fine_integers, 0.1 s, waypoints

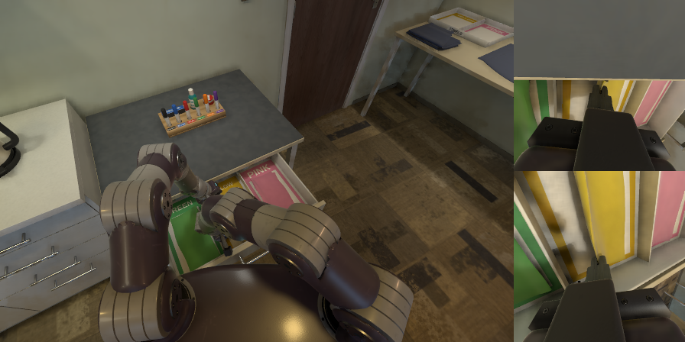R 352 77 731, 21 -36 -91, 45 -79 42, 2. L 504 162 727, 26 -33 -91, 46 -79 41, 2. Base. Head 0 54. Camera 16 2 1616, 58 0 -81, 0 -100 0
35186,7723,73091,26290,7012,1511,245,50391,16240,72664,26372,7282,2307,242,0,0,0,-2,9498

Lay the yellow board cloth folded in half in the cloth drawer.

35003,7999,72279,26177,6976,1573,229,50268,16932,71340,26230,7221,2479,108,-24,-3,2,-94,9506
